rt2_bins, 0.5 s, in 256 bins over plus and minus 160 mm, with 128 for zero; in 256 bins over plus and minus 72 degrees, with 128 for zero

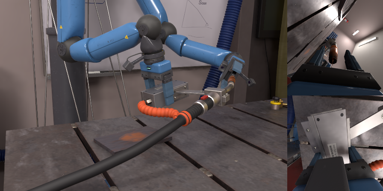R 382 -223 110, 13 18 -98, 86 -51 2, 71. L 578 -81 164, 7 -99 -15, 45 -10 89, 64. Camera 665 -1094 333, -36 91 -23, 93 37 1

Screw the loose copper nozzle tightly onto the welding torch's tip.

0 128 128 128 128 128 128 91 128 128 128 128 209 140 82
